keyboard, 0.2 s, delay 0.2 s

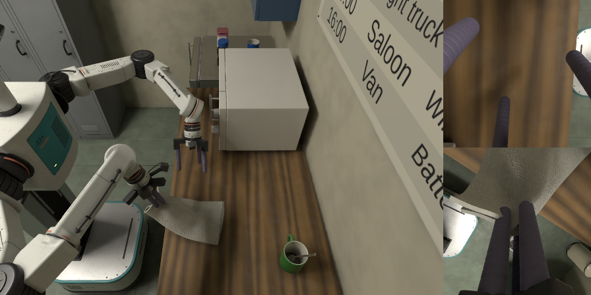R -216 860 496, 31 95 -4, 94 -32 -11, 13. L -108 913 693, 2 85 -52, -97 -12 -23, 110. Camera 1842, 0 75 66, 100 0 0

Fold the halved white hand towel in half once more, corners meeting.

R> a2 r12 w1 i1 j3 x6
